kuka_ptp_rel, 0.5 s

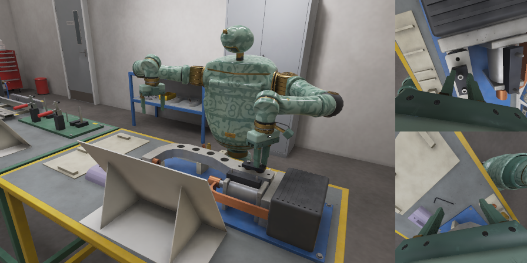R joints 110 66 -85 120 145 -125 39, 418 -301 206, 0 0 -100, -87 50 0, 84. L joints 95 43 -81 88 126 -118 -36, 555 257 130, 0 0 -100, 87 -49 0, 26. Torso joints 282. Base. Camera 1356 419 545, -83 -43 -36, -46 89 2

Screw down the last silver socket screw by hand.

L: PTP_REL {A1 6.91, A2 0.26, A3 -10.37, A4 0.09, A5 1.11, A6 8.12, A7 55.67}
